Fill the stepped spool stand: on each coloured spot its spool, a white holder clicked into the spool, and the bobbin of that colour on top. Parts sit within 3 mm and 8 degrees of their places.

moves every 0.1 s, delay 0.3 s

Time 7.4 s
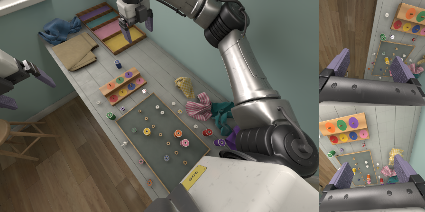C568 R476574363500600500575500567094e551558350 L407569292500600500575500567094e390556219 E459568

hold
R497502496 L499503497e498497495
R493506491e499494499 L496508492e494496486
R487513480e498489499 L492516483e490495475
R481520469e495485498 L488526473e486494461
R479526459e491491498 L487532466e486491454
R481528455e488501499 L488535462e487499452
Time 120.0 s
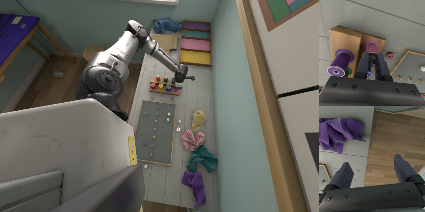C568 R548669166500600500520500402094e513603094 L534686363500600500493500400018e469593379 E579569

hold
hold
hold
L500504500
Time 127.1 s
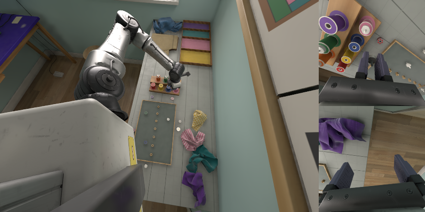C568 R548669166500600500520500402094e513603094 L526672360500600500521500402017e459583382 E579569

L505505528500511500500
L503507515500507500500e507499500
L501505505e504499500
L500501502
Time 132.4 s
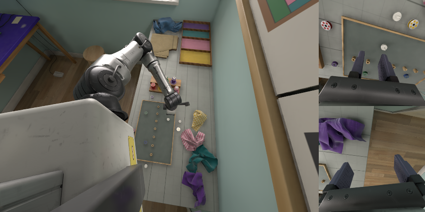C568 R550670166500600500521500402094e516603095 L518682308500600500495500400033e477607372 E579569

L500509498
hold
L500500500
hold
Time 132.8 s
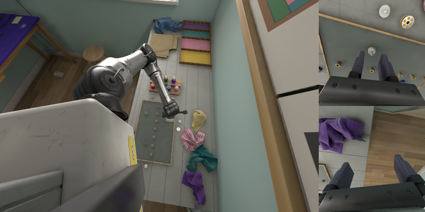C568 R550670167500600500521500402094e516603095 L517690302500600500495500400033e480614368 E579569

hold
hold
L500506501
L500513501
L500516500
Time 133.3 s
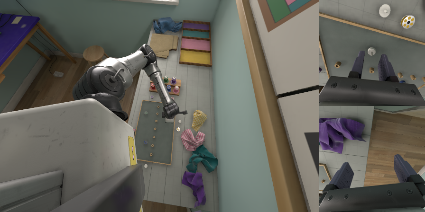C568 R550670166500600500521500402094e516603095 L517690302500600500495500400033e480614368 E579569

L500515500500500500477
L500512500
L500508500
L500504500
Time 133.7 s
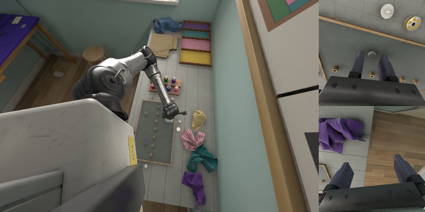C568 R550670166500600500521500402094e516603095 L517696302500600500495500400033e480616366 E579569

hold
hold
hold
hold
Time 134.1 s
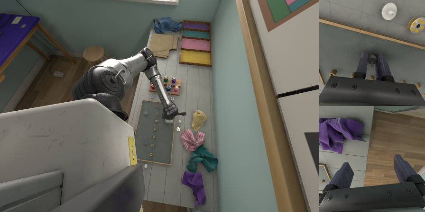C568 R550670166500600500521500402094e516603095 L517698302500600500495500400018e480617366 E579569

hold
L500493500
L499485501
L497477507
L495475513
L494480515
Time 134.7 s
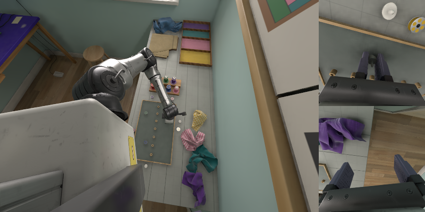C568 R550670166500600500521500402094e516603095 L517696302500600500495500400018e479616367 E579569

L495488512
L497495506
hold
hold
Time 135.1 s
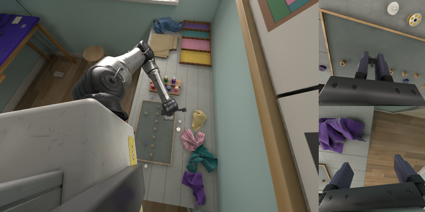C568 R550670167500600500521500402094e516603095 L515687307500600500495500400018e475609371 E579569

hold
L498497506
L495493513
L489490527
L484489538
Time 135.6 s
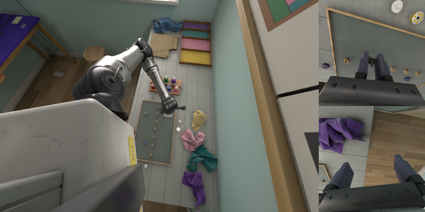C568 R550670166500600500521500402094e516603095 L515687308500600500495500400018e474608372 E579569

L480490546
L480491547
L480493548
L480493549
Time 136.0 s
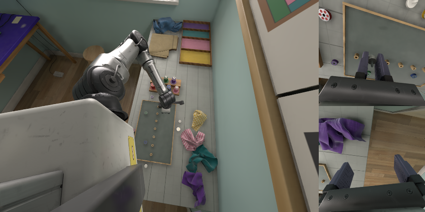C568 R550670166500600500521500402094e516603095 L509682321500600500495500400018e463596379 E579569

L480494549
L480495549
L479497549
L479498548
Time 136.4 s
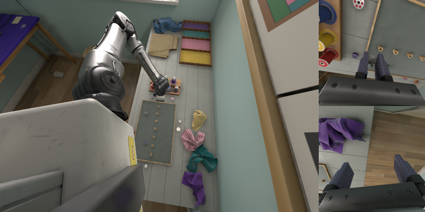C568 R550670166500600500521500402094e516603095 L501679341500600500495500400018e450580382 E579569

L481501545
L484503540
L489506528
L493507515
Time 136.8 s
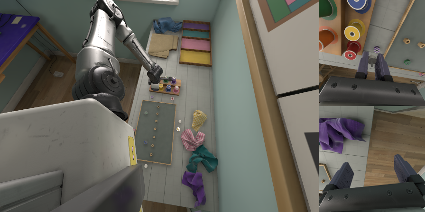C568 R550670166500600500521500402094e516603095 L492678361500600500495500400018e443569382 E579569

L497506505
hold
hold
hold
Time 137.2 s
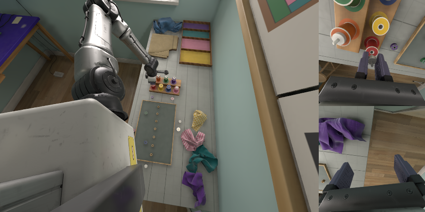C568 R550670166500600500521500402094e516603095 L487681372500600500495500400018e442567381 E579569

L500503498
L501507497
L501509498
L500509499
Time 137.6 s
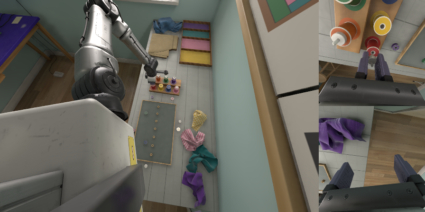C568 R550670166500600500521500402094e516603095 L487681372500600500495500400018e442568382 E579569

L500509500
L500509500
L499509500
L499509500
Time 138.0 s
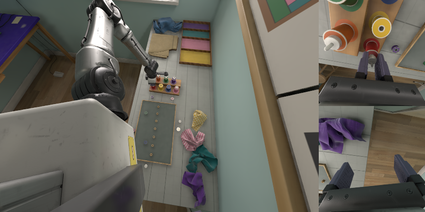C568 R550670167500600500521500402094e516603095 L488685371500600500495500400018e443571382 E579569

hold
hold
L500499500
L499492500
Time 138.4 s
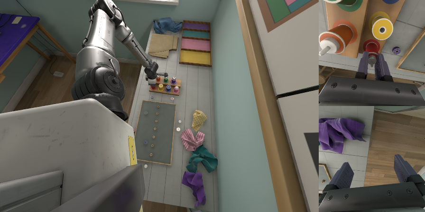C568 R550670167500600500521500402094e516603095 L488686371500600500495500400018e444572382 E579569

L500491500
hold
hold
hold
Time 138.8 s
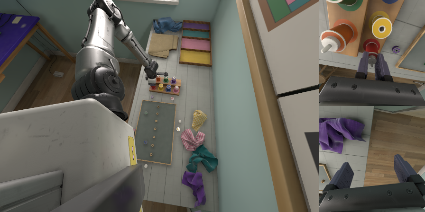C568 R548669166500600500520500402094e513603094 L487684371500600500494500400018e443570382 E579569

hold
L500504500
L500507500500500500516
L500506499
L500502500
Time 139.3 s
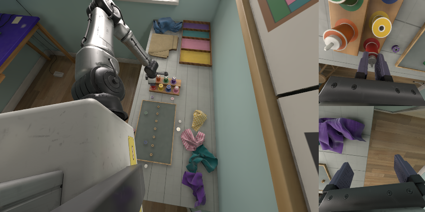C568 R550669166500600500521500402094e516603095 L488684371500600500495500400018e443570382 E579569

hold
hold
hold
hold
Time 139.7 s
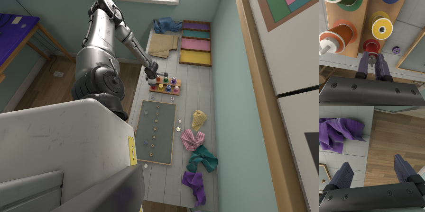C568 R550670166500600500521500402094e516603095 L488686371500600500495500400022e444572382 E579569

hold
L500491500
L501483499
L505478493
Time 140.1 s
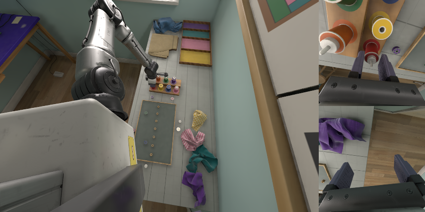C568 R550670166500600500521500402094e516603095 L488686371500600500495500400034e444572382 E579569

L512480483
L522486469
L529494458
L533499452
